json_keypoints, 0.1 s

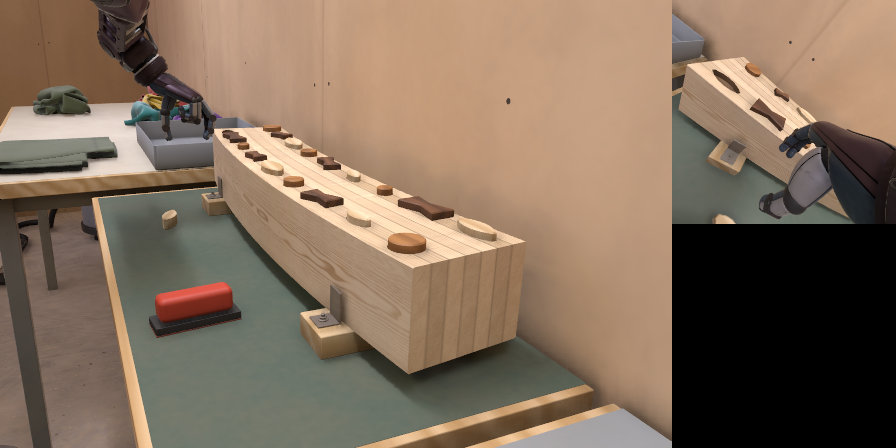R 489 -294 930, 2 -2 -100, 68 -73 3, 55, tips 12 5 104, 20 73 105, 5 73 105, -9 34 55, -19 33 48. Base. Camera -356 -1117 1126, 82 48 -31, 51 -86 1
{"arm": {"points": [487.0, -291.3, 1050.1, 463.8, -266.0, 929.1, 515.1, -321.2, 931.2], "thumb": [12.3, 5.3, 104.4], "index": [19.9, 73.2, 105.4], "middle": [5.4, 73.2, 105.0], "ring": [-8.7, 34.1, 54.8], "little": [-18.7, 33.5, 48.1]}, "base": [0.0, 0.0, 0.000]}

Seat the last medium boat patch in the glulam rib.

{"arm": {"points": [456.0, -284.0, 1003.6, 433.0, -255.4, 883.3, 479.4, -314.8, 883.9], "thumb": [12.3, 5.4, 104.4], "index": [19.7, 73.3, 105.6], "middle": [5.4, 73.0, 105.0], "ring": [-8.7, 34.1, 54.9], "little": [-17.6, 33.4, 48.8]}}
